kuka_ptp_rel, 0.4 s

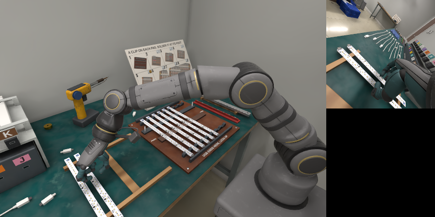R joints -41 39 1 70 35 51 -67, 415 435 33, 0 0 -100, -1 100 0, 9, tips 14 23 90, 14 55 91, 5 36 62. Torso joints 378. Base. Camera 61 520 450, 62 -59 -52, -68 -74 2

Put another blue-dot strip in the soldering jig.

PTP_REL {A1 0.07, A2 -0.05, A3 0.10, A4 0.21, A5 -0.01, A6 -0.14, A7 -0.08}
GRIP(9.8)
